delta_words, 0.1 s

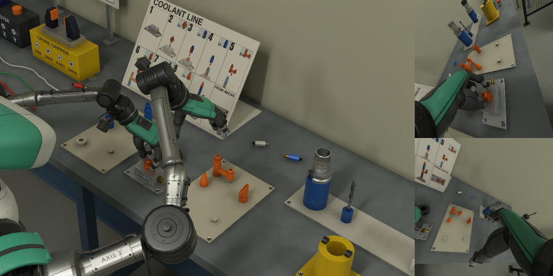R 1 972 1247, 0 100 0, 86 0 50, 96, tips 15 -12 123, 21 106 124, 4 106 125, -13 107 122, -28 104 102. L -120 1195 1408, 0 100 0, -98 0 22, 4, tips -2 -33 125, 32 -61 126, 7 -43 70, -10 -40 64, -22 -40 57. Camera 1249, 2 62 79, 100 -3 0

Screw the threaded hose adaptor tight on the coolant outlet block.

R right 0 L down 1 open 9t506507500i493493500m500500500r500500499l500500500
